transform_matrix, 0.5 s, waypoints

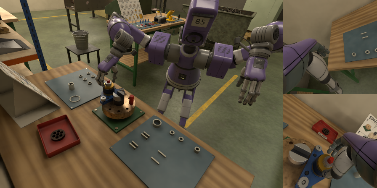R 512 -331 147, 0 0 -100, 88 -47 0, 48, tips 13 15 124, 23 78 125, 6 78 125, -10 41 63. L 487 240 256, 0 0 -100, -100 0 0, 96, tips 15 12 123, 21 -106 124, 4 -106 125, -13 -107 122. Base. Camera 1113 24 604, -77 -23 -60, -34 94 8
right matrix: 0.473 0.881 0.004 0.512 0.881 -0.473 0.001 -0.331 0.002 0.003 -1.000 0.147; gripper: 0.048; thumb: 0.013 0.015 0.124; index: 0.023 0.078 0.125; middle: 0.006 0.078 0.125; ring: -0.010 0.041 0.063
left matrix: 0.001 -1.000 0.001 0.487 -1.000 -0.001 0.000 0.240 0.000 -0.001 -1.000 0.256; gripper: 0.096; thumb: 0.015 0.012 0.123; index: 0.021 -0.106 0.124; middle: 0.004 -0.106 0.125; ring: -0.013 -0.107 0.122
base: 0.000 0.000 0.000

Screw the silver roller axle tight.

right matrix: 0.473 0.881 0.004 0.511 0.881 -0.473 0.001 -0.332 0.002 0.003 -1.000 0.177; gripper: 0.046; thumb: 0.015 0.016 0.125; index: 0.024 0.077 0.126; middle: 0.006 0.078 0.126; ring: -0.010 0.041 0.066
